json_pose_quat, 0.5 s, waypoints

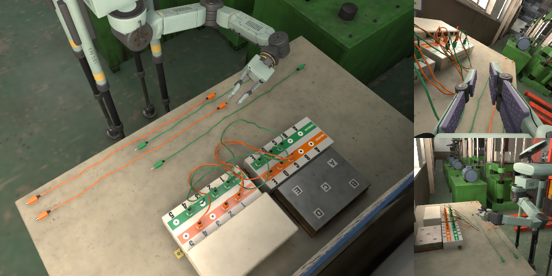R 641 146 162, 26 -95 -17, -86 -31 41, 21. Base. Camera 1114 -344 1009, -41 32 -86, 60 80 1
{"arm": {"position": [0.641, 0.146, 0.162], "rotation": [0.490, 0.693, -0.327, 0.416], "gripper": 0.021}, "base": [0.000, 0.000, 0.000]}

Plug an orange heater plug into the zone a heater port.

{"arm": {"position": [0.607, 0.141, 0.143], "rotation": [0.428, 0.684, -0.540, 0.237]}}
